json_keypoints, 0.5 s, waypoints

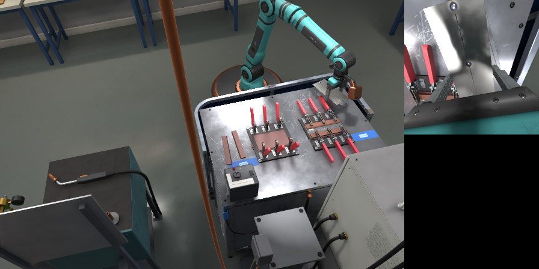R 731 111 88, 0 1 -100, -2 100 1, 90. Base. Camera 1591 -1019 1340, -60 21 -77, 44 90 -9
{"arm": {"points": [730.3, 110.8, 208.4, 731.8, 56.6, 88.1, 729.4, 166.2, 88.7]}, "base": [0.0, 0.0, 0.000]}

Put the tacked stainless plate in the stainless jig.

{"arm": {"points": [749.0, -43.4, 233.4, 721.0, -84.9, 113.5, 776.5, -2.1, 113.3]}}
